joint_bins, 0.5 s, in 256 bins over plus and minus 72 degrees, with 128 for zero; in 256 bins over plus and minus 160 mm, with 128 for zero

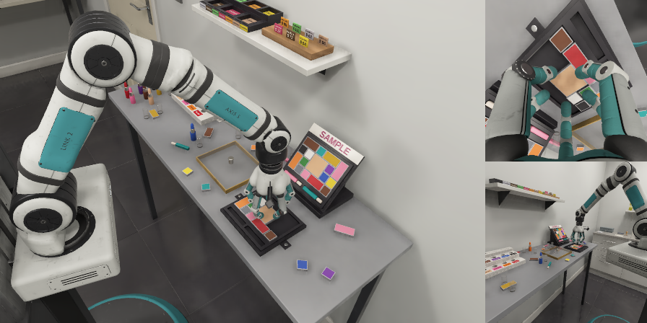R joints 1 26 108 -2 45 -102, 571 -13 65, 1 -2 -100, -21 98 -2, 54, tips 0 -35 147, 33 -11 146, 21 29 146, -21 29 146, -34 -11 146. Torso joints 662. Base. Camera 278 -606 826, 25 70 -67, 94 -34 0

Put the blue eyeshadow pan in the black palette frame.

144 132 118 131 134 142 81 128 130 128 127 128 128 128 128 128 128 128 128 128 128 128 128 128 128 128
